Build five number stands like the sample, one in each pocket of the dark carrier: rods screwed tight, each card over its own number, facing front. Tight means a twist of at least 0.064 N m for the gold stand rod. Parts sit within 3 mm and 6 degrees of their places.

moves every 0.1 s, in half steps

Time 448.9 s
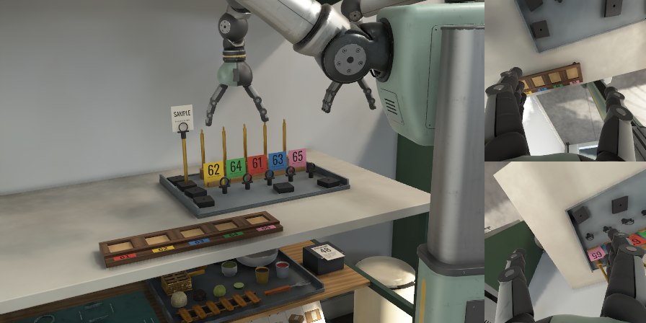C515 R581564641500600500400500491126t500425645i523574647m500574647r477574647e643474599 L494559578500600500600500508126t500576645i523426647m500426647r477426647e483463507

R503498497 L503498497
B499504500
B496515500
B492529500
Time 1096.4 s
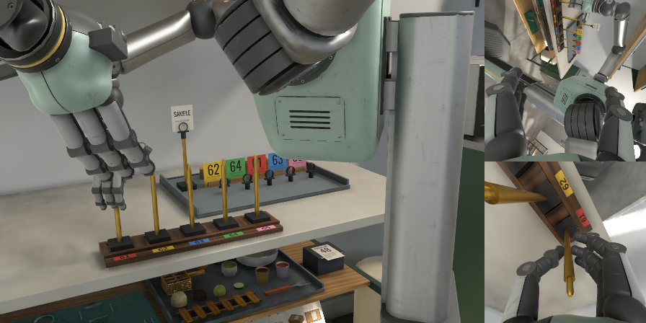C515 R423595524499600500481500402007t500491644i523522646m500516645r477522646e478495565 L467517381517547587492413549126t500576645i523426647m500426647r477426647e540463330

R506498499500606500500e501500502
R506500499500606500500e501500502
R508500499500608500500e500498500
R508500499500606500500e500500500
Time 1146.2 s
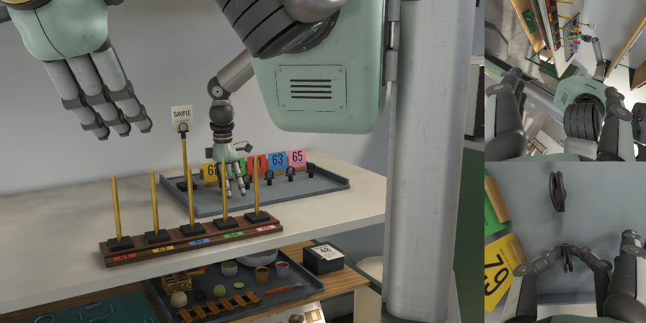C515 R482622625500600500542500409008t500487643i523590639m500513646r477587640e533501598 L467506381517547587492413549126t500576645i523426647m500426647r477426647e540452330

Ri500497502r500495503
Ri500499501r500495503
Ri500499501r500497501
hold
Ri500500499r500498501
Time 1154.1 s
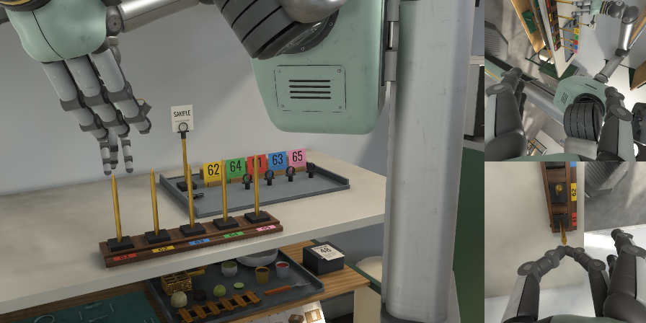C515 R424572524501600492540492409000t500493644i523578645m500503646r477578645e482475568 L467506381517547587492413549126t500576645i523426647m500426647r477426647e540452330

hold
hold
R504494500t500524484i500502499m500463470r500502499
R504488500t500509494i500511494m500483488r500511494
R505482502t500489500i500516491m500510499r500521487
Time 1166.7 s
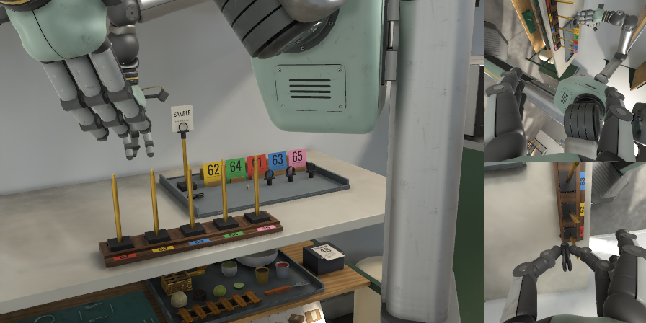C515 R432567534502600495541494409011t500485645i523583643m500514646r477582643e491472577 L467506381517547587492413549126t500576645i523426647m500426647r477426647e540452330

R460500439498500501500e451490447
R467502451e460482450
R474506461
R486514478
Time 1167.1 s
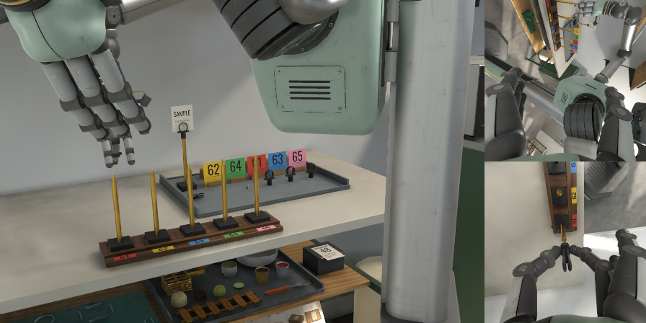C515 R424569523502600494541494409011t500485645i523583643m500514646r477582643e482471566 L467506380517547587492413549126t500576645i523426647m500426647r477426647e540453330

R497522493
R501518502
R503512503
R503506501
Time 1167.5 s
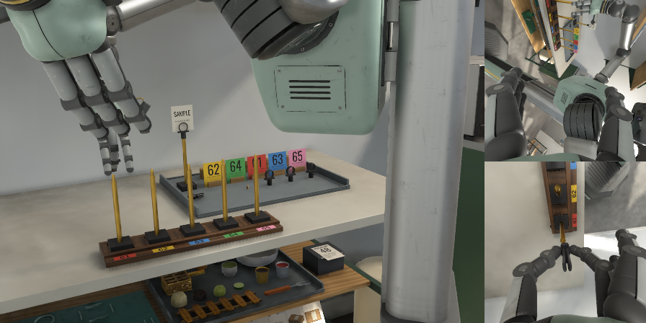C515 R424572523502600494541494409011t500485645i523583643m500514646r477582643e480473566 L467506381517547587492413549126t500576645i523426647m500426647r477426647e540453330

hold
hold
R503500501
hold
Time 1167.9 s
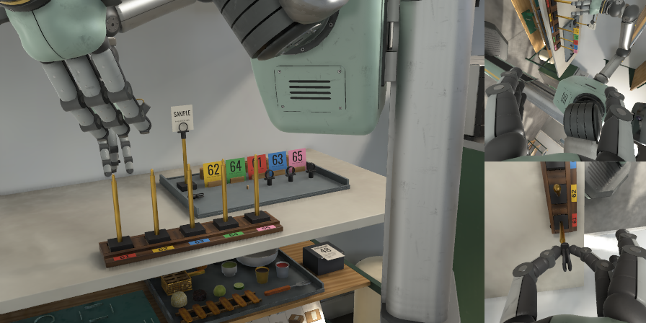C515 R424573523502600494541494409011t500485645i523583643m500514646r477582643e480473565 L467506380517547587492413549126t500576645i523426647m500426647r477426647e540453330

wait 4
R503498503
hold
hold
hold
R502500504500502500500
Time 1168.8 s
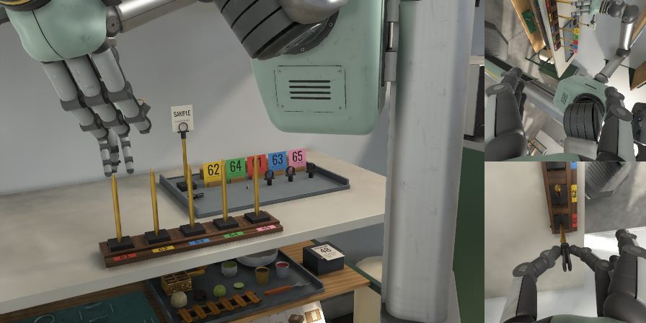C515 R424573523502600494541494409011t500485645i523583643m500514646r477582643e480474566 L467506381517547587492413549126t500576645i523426647m500426647r477426647e540453330

R501502506
R500504504
hold
R503500501
hold
R503500503
hold
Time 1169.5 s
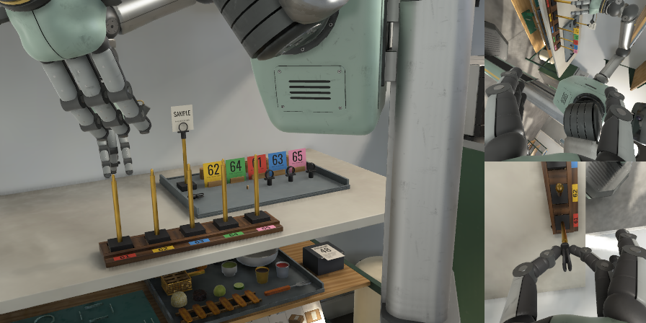C515 R423574524502600494540494408011t500485645i523583643m500514646r477582643e480474566 L467506381517547587492413549126t500576645i523426647m500426647r477426647e540453330

hold
R503498501
hold
R502498499
R504500498
R504502498
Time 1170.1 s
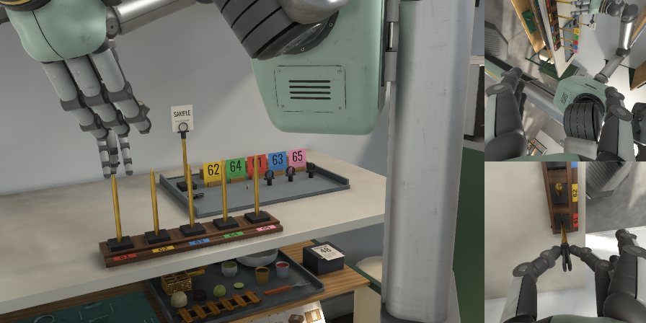C515 R423574524502600494540494408011t500485645i523583643m500514646r477582643e480474565 L467506381517547587492413549126t500576645i523426647m500426647r477426647e540453330

R503502501t500504499i500499500m500491496
R503504501
R503506501
R503506501
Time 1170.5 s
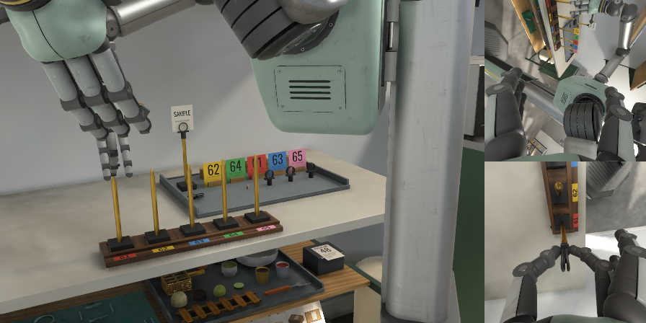C515 R423575524502600494540494408011t500485645i523582643m500513646r477582643e479475565 L467506381517547587492413549126t500576645i523426647m500426647r477426647e540453330

R503504503
R503504503
R503504501
R503506501
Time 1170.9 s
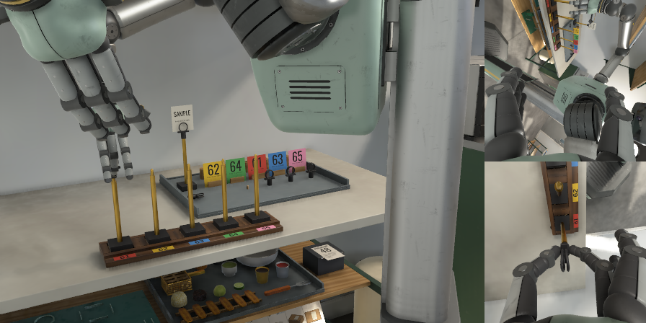C515 R423576524502600494540494409011t500484645i523582643m500513646r477582643e479476565 L467506381517547587492413549126t500576645i523426647m500426647r477426647e540453330

R503506501
R503506501
R503504501
R503504501
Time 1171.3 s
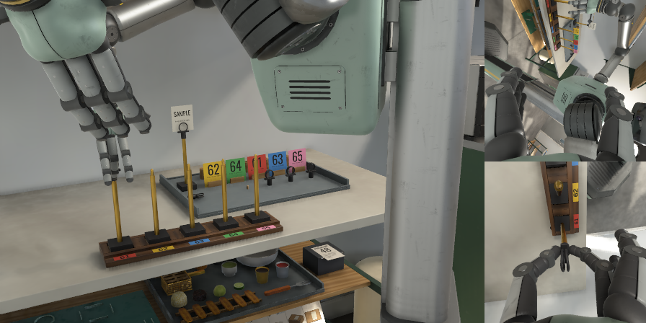C515 R423578524502600494540494408011t500484645i523582643m500513646r477582643e479477565 L467506381517547587492413549126t500576645i523426647m500426647r477426647e540453330

R503504501
hold
Rt500505498m500493497
hold
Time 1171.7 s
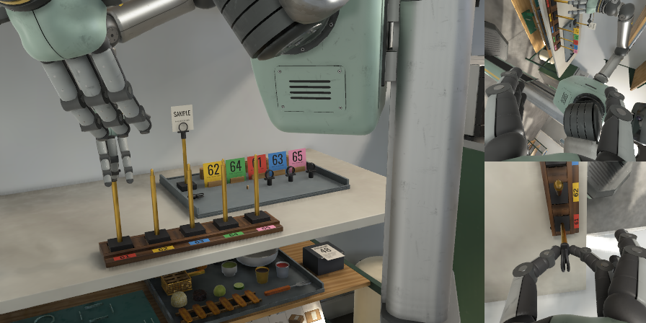C515 R423578524502600494540494408011t500485645i523582643m500513646r477582643e479477565 L467506381517547587492413549126t500576645i523426647m500426647r477426647e540453330

hold
R503500503501502502500t500510496i500502499m500486494r500502499
R503500503503502501500t500516493m500477489
R503500501503500501500t500518492i500499501m500473486r500499501
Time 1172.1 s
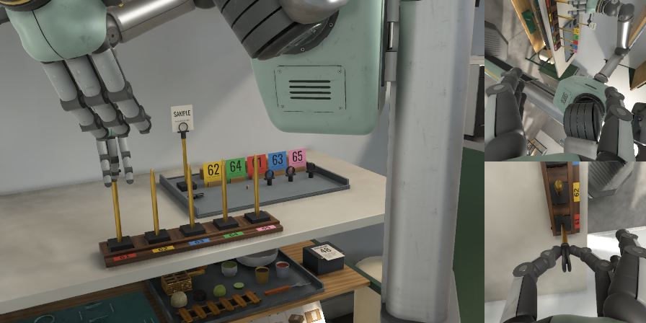C515 R423579524501600495539495408009t500486644i523583642m500513646r477583642e479477565 L467506381517547587492413549126t500576645i523426647m500426647r477426647e540453330

R503500501503500501500i500497502r500497502
R503502501i500496502r500496502
R503504501
Ri500497501
R503504501r500498501
R503506501
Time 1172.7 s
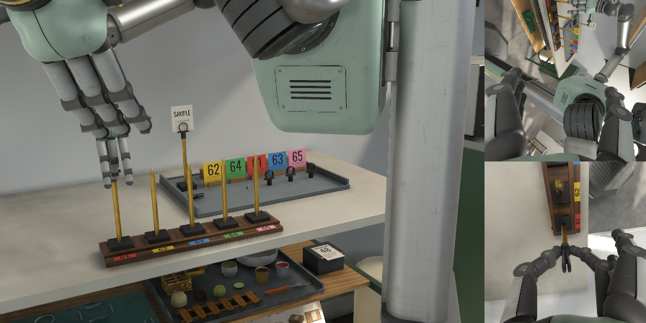C515 R423579524501600496539496408009t500486644i523578645m500513645r477579645e478477565 L467506381517547587492413549126t500576645i523426647m500426647r477426647e540453330

R503506503e497498497
hold
hold
hold
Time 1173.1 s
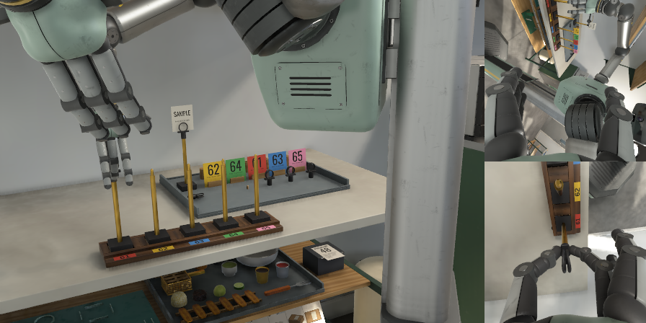C515 R423579524501600496539496408009t500486644i523578645m500513645r477578645e478476565 L467506381517547587492413549126t500576645i523426647m500426647r477426647e540452329

hold
R503504503t500515493m500476488
R503502503t500513495m500479491
R503500503t500511495m500482492
R503498503t500510496m500483493
R503496501t500509496m500485494
R503496501
R503496501t500508497m500486495
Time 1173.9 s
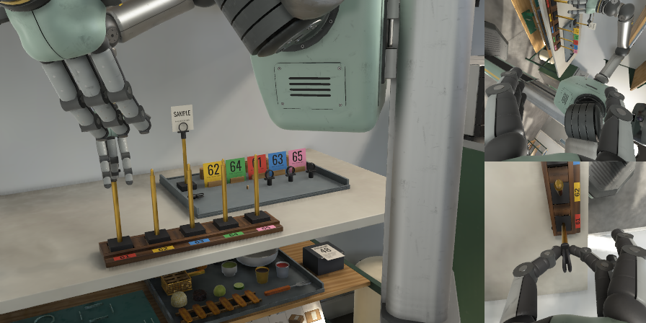C515 R423578524501600496539496408010t500486644i523578645m500513646r477578645e478476565 L467506381517547587492413549126t500576645i523426647m500426647r477426647e540452329

hold
R503496501m500487495
hold
hold
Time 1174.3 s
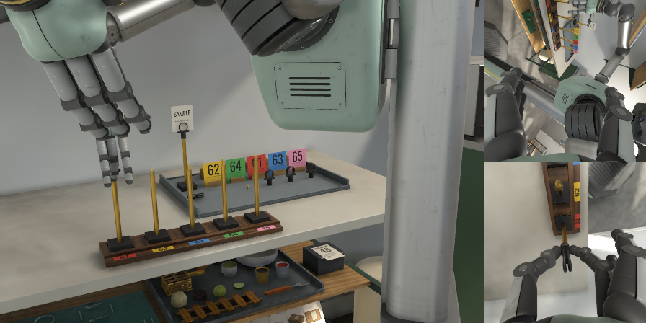C515 R423578524501600496539496408010t500486645i523578645m500513646r477578645e478476565 L467506381517547587492413549126t500576645i523426647m500426647r477426647e540452330

Rt500508497
hold
Rt500507497
hold
R503494503
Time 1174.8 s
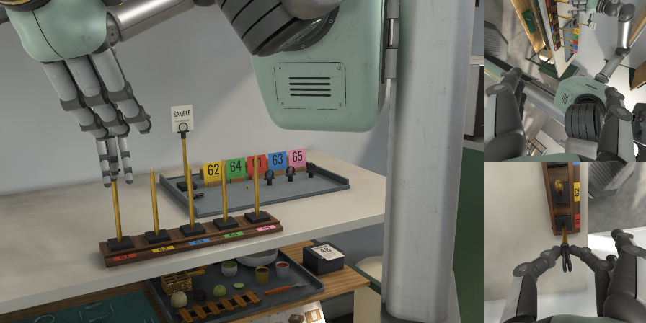C515 R423578524501600496539496408010t500486645i523578645m500513646r477578645e478476565 L467506381517547587492413549126t500576645i523426647m500426647r477426647e540452330

R503490503
R503488503498500501500
R503486501497500499500
R503484501
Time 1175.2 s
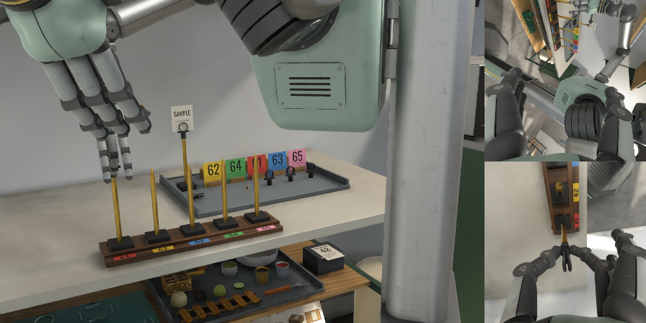C515 R423576524501600495539495408010t500486645i523578645m500513646r477578645e479475565 L467506381517547587492413549126t500576645i523426647m500426647r477426647e540452329

R503486501
hold
hold
R503502501
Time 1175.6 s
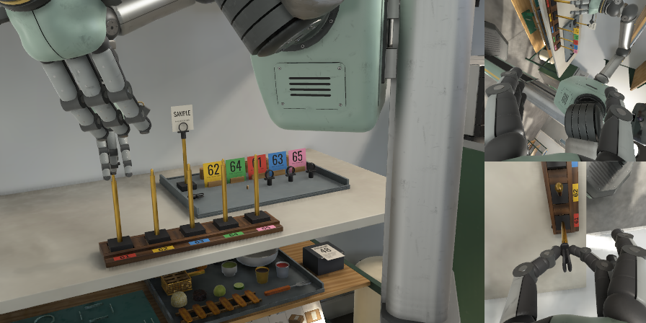C515 R423574524502600495539495408010t500485645i523578645m500513646r477578645e479474565 L467506381517547587492413549126t500576645i523426647m500426647r477426647e540452329

R503506501
R503510503
R503510503498500501500
R501510502
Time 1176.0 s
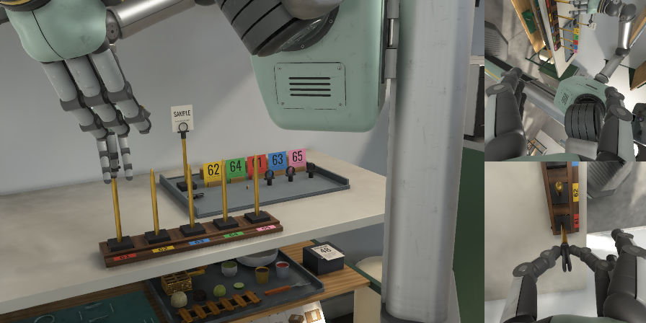C515 R423577524502600494539494408010t500485645i523578645m500513646r477578645e479475565 L467506381517547587492413549126t500576645i523426647m500426647r477426647e540452329

R501508502
R503508503
R503508503
R503506501
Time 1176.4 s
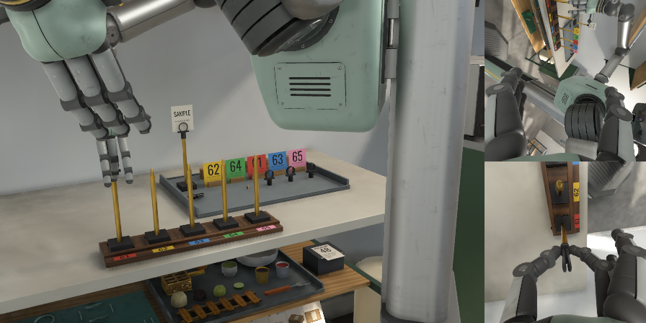C515 R423579524501600494539494408010t500485645i523578645m500513646r477578645e479477565 L467506381517547587492413549126t500576645i523426647m500426647r477426647e540452329

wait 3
Rt500515493i500504499m500477488r500504498
R503500501t500525487i500505498m500463477
R503502501t500530482i500502499m500457469r500502499
Ri500498501r500499500
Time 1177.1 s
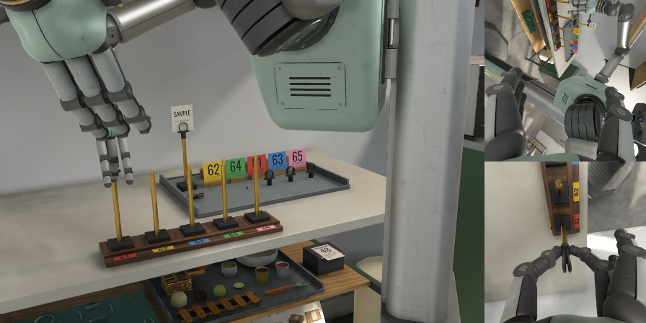C515 R423579524501600494539494408008t500487644i523582643m500512645r477581644e479477565 L467506381517547587492413549126t500576645i523426647m500426647r477426647e540452329

R503502501t500529483i500497501r500498501
R503504501r500498501
R503506501i500498501
hold
R503508501
R503510501
R503512501
hold
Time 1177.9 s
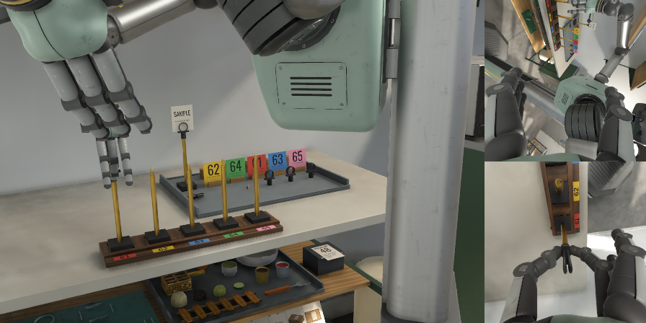C515 R423579524501600494539494408007t500487643i523578645m500513645r477578645e479477565 L467506380517547587492413549126t500576645i523426647m500426647r477426647e540452329

R503512501
hold
hold
R504514500
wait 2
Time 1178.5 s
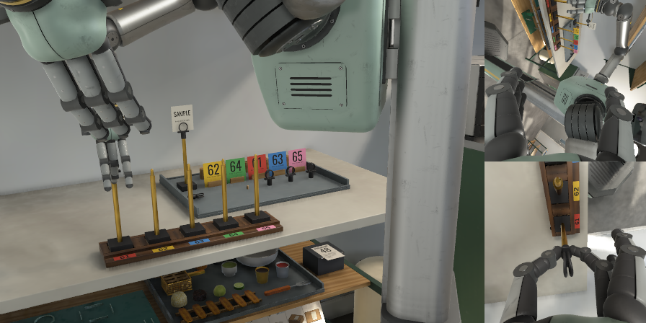C515 R423581524501600494539494408006t500488643i523578645m500512645r477578645e478478565 L467506381517547587492413549126t500576645i523426647m500426647r477426647e540452329

R503506503
R505506502
hold
hold
hold
